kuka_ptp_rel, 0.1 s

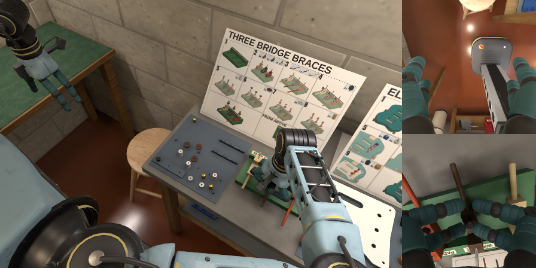R joints 80 70 -96 97 84 -75 -46, 461 -371 888, 0 0 -100, 28 96 0, 7, tips 19 -12 109, 19 12 109, -19 12 109, -19 -12 109. L joints -7 126 13 140 -62 66 -39, 318 249 1047, 0 0 -100, 0 -100 0, 112, tips 19 66 131, 19 -66 131, -19 -66 131, -19 66 131. Torso joints 729. Base. Camera 93 -344 1553, 51 29 -81, 52 -86 2

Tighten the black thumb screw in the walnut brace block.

R: PTP_REL {A1 -0.29, A2 0.18, A3 0.42, A4 -0.68, A5 0.14, A6 0.04, A7 -13.41}
R: GRIP(8.3)
